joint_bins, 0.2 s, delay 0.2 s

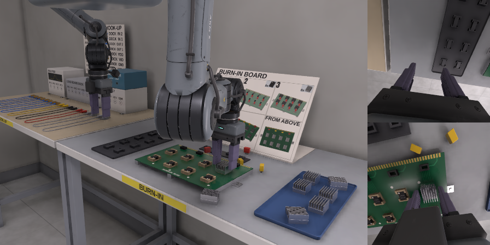R joints -13 7 -26 106 14 -92 13, 320 -127 46, 0 0 -100, 0 -100 0, 45. L joints 76 80 -122 126 -51 -27 -53, 240 371 123, 0 0 -100, 0 -100 0, 60. Torso joints 629. Base. Camera -408 -631 403, 71 65 -26, 68 -74 1

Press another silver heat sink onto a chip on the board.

128 129 128 130 128 126 128 124 128 128 128 128 128 128 128 164 128 128 128 128
